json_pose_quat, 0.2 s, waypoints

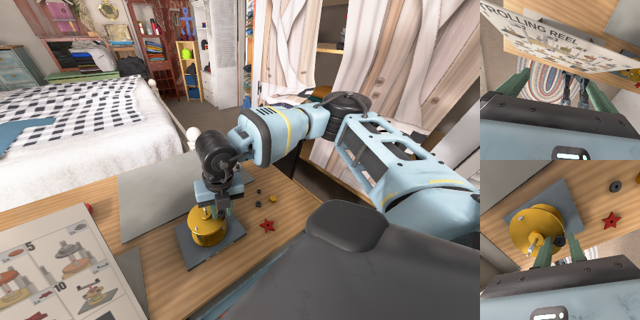R 414 -170 109, 1 1 -100, -36 -93 -1, 30. L 436 283 338, 0 0 -100, 0 -100 0, 110. Base. Head -38 39. Camera 181 -53 504, 61 -48 -63, -62 -79 0
{"right": {"position": [0.414, -0.170, 0.109], "rotation": [0.006, -0.983, 0.182, -0.005], "gripper": 0.030}, "left": {"position": [0.436, 0.283, 0.338], "rotation": [0.001, 1.000, 0.001, 0.000], "gripper": 0.110}, "base": [0.000, 0.000, 0.000], "head": [-0.663, 0.681]}

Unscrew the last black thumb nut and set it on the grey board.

{"right": {"position": [0.414, -0.170, 0.108], "rotation": [0.005, -0.914, 0.406, -0.006]}}
